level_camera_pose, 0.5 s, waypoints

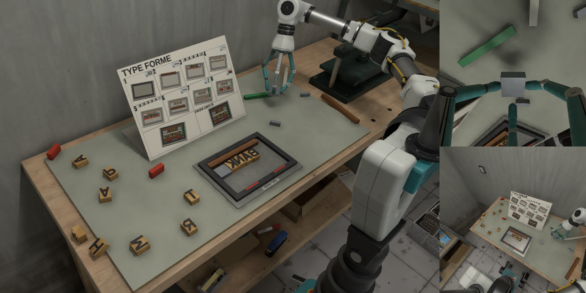R 248 760 1173, -8 94 -34, 73 -17 -66, 41, tips 0 -28 200, 25 15 200, -21 12 199. Base. Camera 854, 4 67 74, 100 -5 0
R562690543492594466573483434041t500500500i500500500m500500500 B500500500

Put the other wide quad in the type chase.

R567690533505594465593483467019t500507499i491492498m506497499
